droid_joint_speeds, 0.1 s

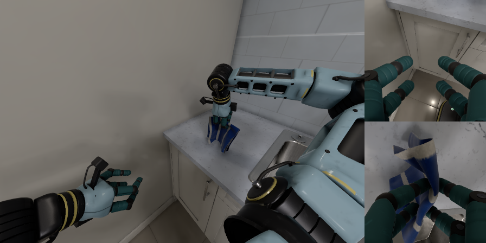R joints 23 122 -13 118 -80 93 -88, 342 -489 154, 1 -37 -93, 26 -89 36, 1, tips 18 0 129, 19 17 130, -19 2 129, -19 -15 130. L joints 100 41 -93 134 -109 41 -55, 369 -73 111, 27 -74 -62, -94 -34 0, 30, tips 19 23 131, 19 -23 131, -19 -23 131, -19 23 131. Torso joints 647. Camera 120 -59 454, 64 -55 -55, -65 -76 0

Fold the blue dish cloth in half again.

[0.01, -0.30, -0.14, -1.20, 0.27, 0.23, -1.04, 1.00, 0.000, 0.000, 0.000, 0.000, 0.000, 0.000, 0.000, 0.000, 0.000, 0.000, 0.000, 0.000, 0.00, 0.00, 0.00, 0.00, 0.00, 0.00, 0.00, 0.73, 0.000, 0.000, 0.000, 0.000, 0.000, 0.000, 0.000, 0.000, 0.000, 0.000, 0.000, 0.000, 0.000]
